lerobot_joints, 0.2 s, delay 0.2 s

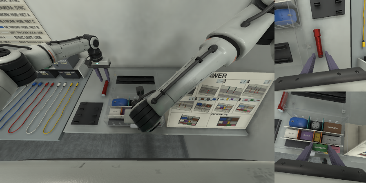R joints 112 3 -120 129 71 -67 131, 328 -21 66, 35 -1 -94, -2 -100 0, 63. L joints 87 23 -101 49 96 -80 -154, 618 231 52, 0 0 -100, 0 100 0, 42. Torso joints 394. Base. Head 0 52. Camera 145 0 516, 62 0 -79, 0 -100 0
{"right_j1.pos": 111.6, "right_j2.pos": 2.8, "right_j3.pos": -120.3, "right_j4.pos": 129.1, "right_j5.pos": 70.8, "right_j6.pos": -66.8, "right_j7.pos": 131.0, "right_grip.pos": 49, "left_j1.pos": 87.5, "left_j2.pos": 22.6, "left_j3.pos": -100.6, "left_j4.pos": 48.9, "left_j5.pos": 95.9, "left_j6.pos": -79.8, "left_j7.pos": -154.1, "left_grip.pos": 33, "t1.pos": 393.8, "forward.pos": 0.0, "left.pos": 0.0, "turn_left.pos": 0.0, "pan.pos": 0.1, "tilt.pos": 51.9}

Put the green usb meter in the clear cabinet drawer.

{"right_j1.pos": 111.6, "right_j2.pos": 2.8, "right_j3.pos": -120.3, "right_j4.pos": 129.1, "right_j5.pos": 70.8, "right_j6.pos": -66.7, "right_j7.pos": 131.0, "right_grip.pos": 61, "left_j1.pos": 87.5, "left_j2.pos": 22.6, "left_j3.pos": -100.6, "left_j4.pos": 48.9, "left_j5.pos": 95.9, "left_j6.pos": -79.8, "left_j7.pos": -154.2, "left_grip.pos": 33, "t1.pos": 393.8, "forward.pos": -0.1, "left.pos": 0.0, "turn_left.pos": 0.0, "pan.pos": 0.2, "tilt.pos": 51.9}
